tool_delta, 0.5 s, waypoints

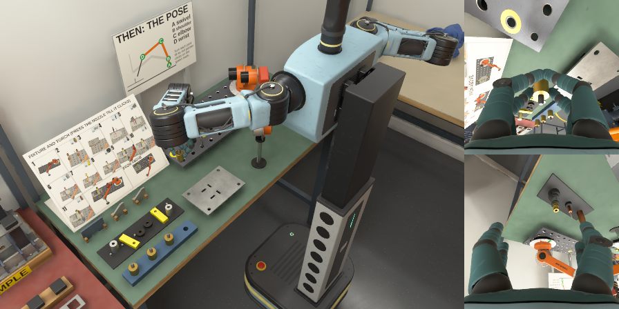R 408 943 1471, -50 86 6, -12 0 -99, 112, tips 19 -66 131, 19 66 131, -19 66 131, -19 -66 131. L -186 999 1029, -4 98 -20, 98 0 -21, 0, tips 19 7 126, 19 -3 124, -19 -19 131, -19 18 131. Base. Camera 1987, 0 70 71, 100 1 0

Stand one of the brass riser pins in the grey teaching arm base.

R502499502500501500500t500500500i500500500m500500500r500500500 L634445472511497552500t500488494i500517489m500536479r500465478 B500500500
